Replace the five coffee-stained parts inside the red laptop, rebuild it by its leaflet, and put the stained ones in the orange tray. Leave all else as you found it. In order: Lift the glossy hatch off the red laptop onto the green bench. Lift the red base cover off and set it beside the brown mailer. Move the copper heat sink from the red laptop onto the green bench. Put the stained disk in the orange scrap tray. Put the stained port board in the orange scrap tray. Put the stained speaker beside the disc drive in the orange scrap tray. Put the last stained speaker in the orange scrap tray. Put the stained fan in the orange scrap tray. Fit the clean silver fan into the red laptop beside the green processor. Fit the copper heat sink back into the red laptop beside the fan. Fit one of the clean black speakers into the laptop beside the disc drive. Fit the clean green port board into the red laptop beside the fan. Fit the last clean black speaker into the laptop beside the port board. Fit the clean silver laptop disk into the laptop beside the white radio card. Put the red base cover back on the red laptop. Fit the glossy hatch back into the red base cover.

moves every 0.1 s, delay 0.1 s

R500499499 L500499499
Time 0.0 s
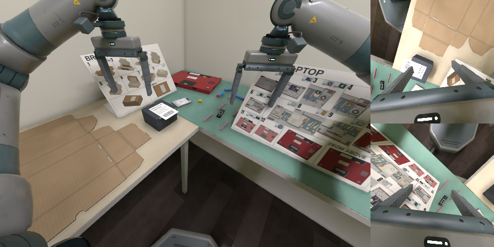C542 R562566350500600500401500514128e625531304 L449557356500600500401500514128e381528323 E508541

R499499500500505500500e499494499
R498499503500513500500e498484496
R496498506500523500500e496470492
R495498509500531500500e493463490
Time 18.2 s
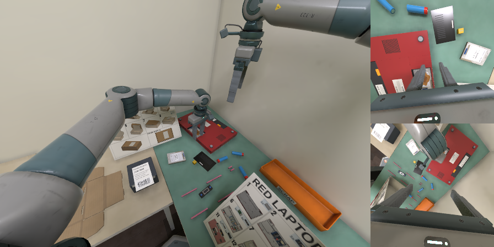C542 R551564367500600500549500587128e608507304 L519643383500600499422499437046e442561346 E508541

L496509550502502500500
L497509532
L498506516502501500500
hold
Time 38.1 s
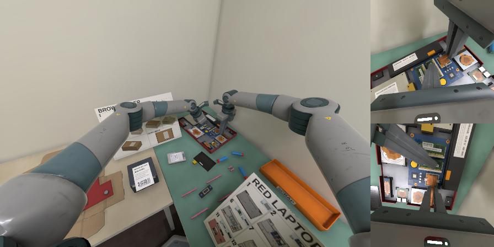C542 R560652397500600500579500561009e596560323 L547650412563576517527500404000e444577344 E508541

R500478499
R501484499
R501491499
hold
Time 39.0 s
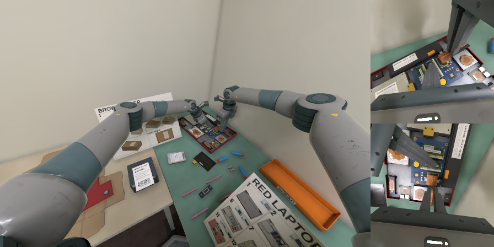C542 R560646397500600500579500561009e598556323 L547650412563576517527500404000e444576344 E508541

R513486477 L485478493494495511500
R517484469500500499500 L473485488490491517500
R518486469e528486486 L465491484487488522540
R512493478e516491491 L457497483486486525540e519465500
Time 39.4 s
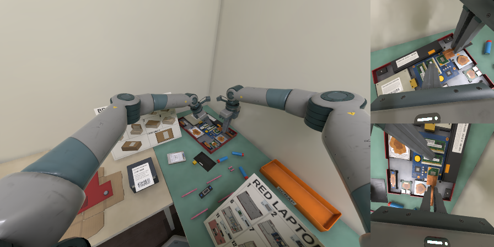C542 R564642391500600501579499561009e606552319 L543644409554583515531497405000e443566345 E508541

L454501483487486526540
R501499496 L454505483488485527540
L455508484489485527540
L464510486491487523529
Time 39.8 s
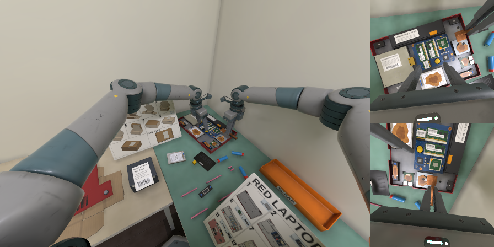C542 R567641386500600500579500561009e610549316 L528644404525597508548494413080e448554346 E508541

L474510489494490518500
L485508493497494511500
L493504496499497506500
hold
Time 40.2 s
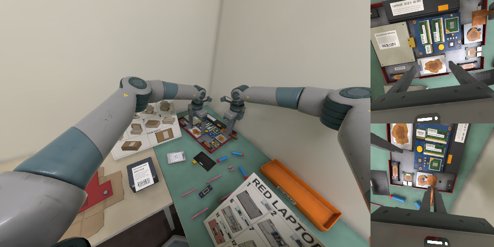C542 R567640386500600500579500561009e610548316 L518647401502600501560499420109e456553345 E508541

hold
hold
L500510498499500500500
L500519497
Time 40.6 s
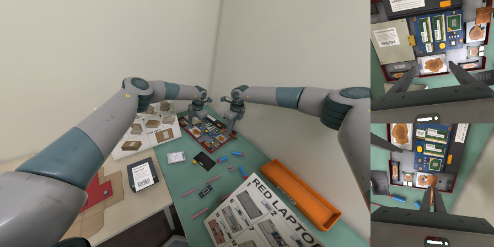C542 R567640386500600500579500561009e610548316 L517648400500600501561501421109e457553345 E508541

L500519497
L499510499
hold
hold
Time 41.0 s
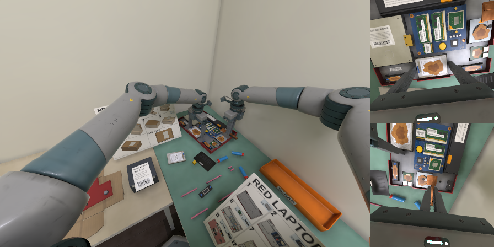C542 R567641386500600500579500561009e610548316 L517653400500600500561500421109e458558344 E508541

hold
L499499499500500500460
L499499499500500500460
L499499498500500500460
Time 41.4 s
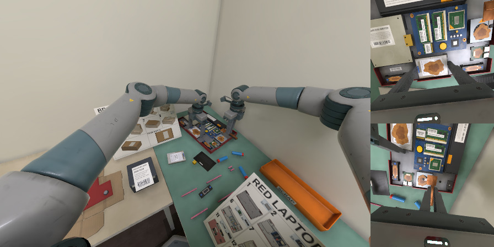C542 R567640386500600500579500561009e610548316 L517653400500600500561500421099e458558344 E508541

L499499498500500500490
L499497498500500500490
L499494498500500500490
L499488498
L499480498
L499480498
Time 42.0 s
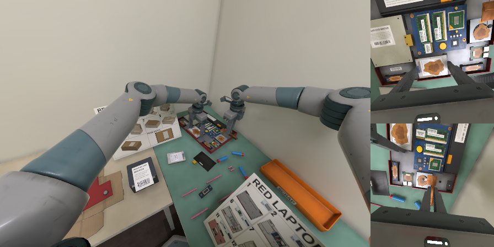C542 R567641386500600500579500561009e610548316 L517652400500600500561500421099e458557344 E508541

hold
hold
hold
L500498499
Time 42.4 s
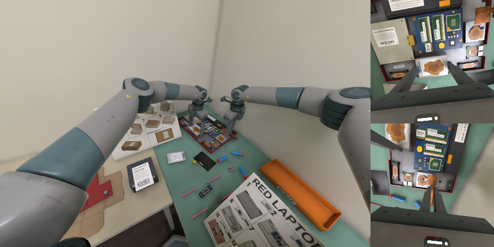C542 R567640386500600500579500561009e610549316 L517648400500600500561500421099e457554345 E508541

hold
L499497498
L497491497500503500500
L494483494500506500500
L489474487500514500500
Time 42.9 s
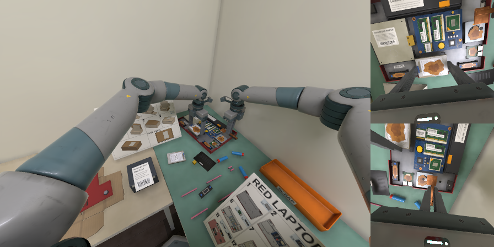C542 R567640386500600500579500561009e610548316 L517647400500600500560500420099e457553345 E508541

L482470479500521499500
L474468472500530499500
R496498498 L468469467499535500500e454472498
R486499497500499500500 L464472464499539500500e452474496
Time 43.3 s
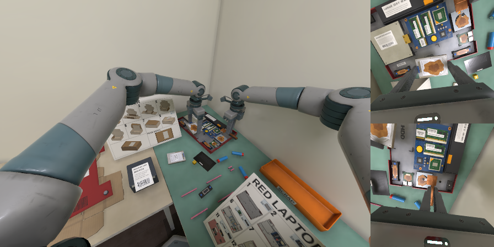C542 R567640386500600500579500561009e610548316 L512638394500600501541500409099e446544345 E508541

R472500495 L461475463499540500500
R456501492500498500500 L457481463499541500500
R444501489500498500500 L452485462499541500500
R438502488500498500500 L447491463499541501500
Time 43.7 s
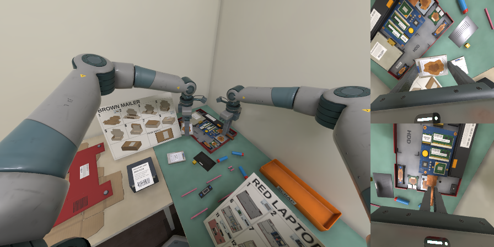C542 R559641385500600500578500562009e607548318 L500629382501600501495501400099e427535343 E508541

R436502488500498500500 L444495463499541501500
R436502487500497500500 L443499464499540501500e444500483
R436502487 L445500466499540500500e445500480
R436503487500498501500 L448499467499541500500e449503479
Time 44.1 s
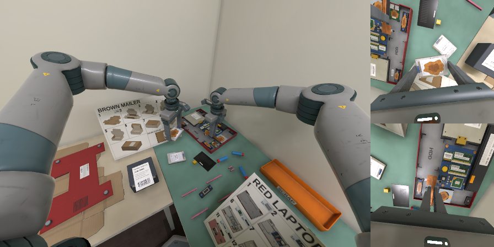C542 R538642381501600500577500564009e595549323 L482627370501600501448501415099e407533337 E508541

R437504488500498501500 L451498469499541501500e452505478
R442507489500498501500 L452497469499541501500e453505476
R450511490501498501500 L453496471500539501500e455504474
R468521493 L458496474499533501500
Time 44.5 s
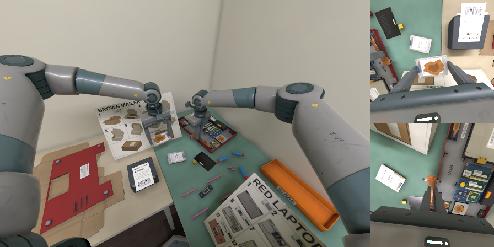C542 R516644377500600499575500566009e581550327 L465627359501600500414501449099e389534329 E508541

R485527496 L465497479500526501500
R497525498 L479498486499516501500
R501516499 L491498493
R501507499 L498498497
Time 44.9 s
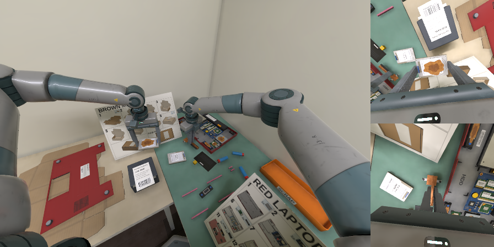C542 R508652376500600500574500567009e574556329 L452627352500600500402500481099e377535321 E508541

hold
hold
hold
R501499499500500500515
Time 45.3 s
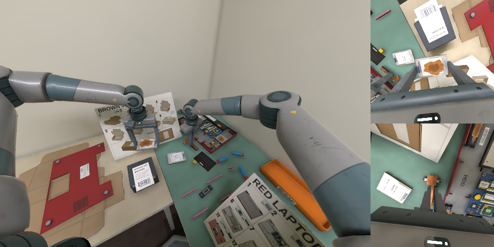C542 R508654376500600500574500567009e574557328 L451627351500600499401500483099e376535320 E508541

R502499499500500500511
hold
hold
R501493499
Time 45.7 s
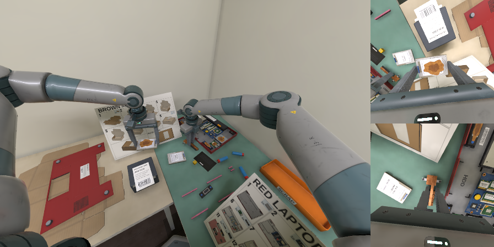C542 R508654376500600500574500567020e574557328 L451627351500600499401500483099e376535320 E508541

R500483499
R501468495
R502455487
R502446479e512463496
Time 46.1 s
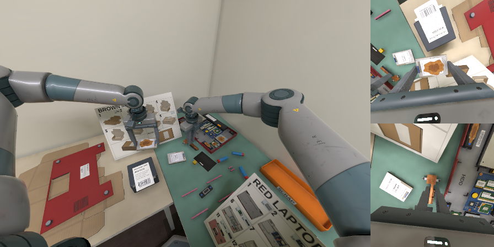C542 R508650375500600500574500567020e575554328 L451627351500600499401500483099e376535320 E508541

R503442473e514459494 L501498499501500500500
R504443469
R504443467
R504444467
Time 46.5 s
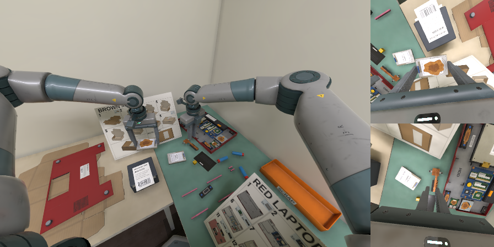C542 R509631368500600501574500567020e581540326 L451626351500600499401500483099e376535320 E508541

R504445466
R503447467
R503449467
R503460474
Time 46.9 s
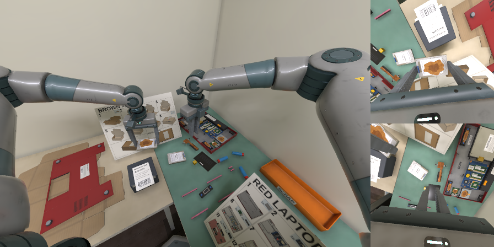C542 R510612357500600501574500567020e587527322 L451627351500600500401500483099e376535320 E508541

R502476484
hold
hold
R501499499
